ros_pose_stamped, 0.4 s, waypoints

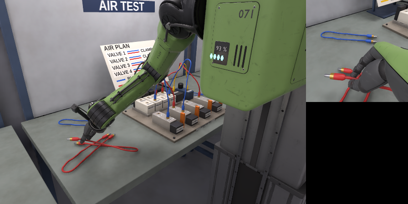R 254 -493 910, 44 -34 -83, -71 -70 -8, 0, tips 19 37 125, 22 56 126, 6 33 91, -18 144 97. Base. Camera 452 212 1361, -55 -74 -39, -80 60 0
pose: {position: {x: 0.2543, y: -0.4926, z: 0.9102}, orientation: {x: 0.879, y: -0.378, z: 0.280, w: 0.073}}
gripper: {position: 0.0000}
thumb: {thumb_x: 0.0192, thumb_y: 0.0374, thumb_z: 0.1249}
index: {index_x: 0.0216, index_y: 0.0558, index_z: 0.1262}
middle: {middle_x: 0.0055, middle_y: 0.0333, middle_z: 0.0914}
ring: {ring_x: -0.0179, ring_y: 0.1444, ring_z: 0.0975}
base: {forward: 0.0000, left: 0.0000, turn_left: 0.000}

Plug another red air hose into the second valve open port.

pose: {position: {x: 0.2535, y: -0.4921, z: 0.9148}, orientation: {x: 0.880, y: -0.377, z: 0.279, w: 0.078}}
thumb: {thumb_x: 0.0198, thumb_y: 0.0403, thumb_z: 0.1242}
index: {index_x: 0.0214, index_y: 0.0544, index_z: 0.1258}
middle: {middle_x: 0.0056, middle_y: 0.0332, middle_z: 0.0913}
ring: {ring_x: -0.0180, ring_y: 0.1444, ring_z: 0.0974}
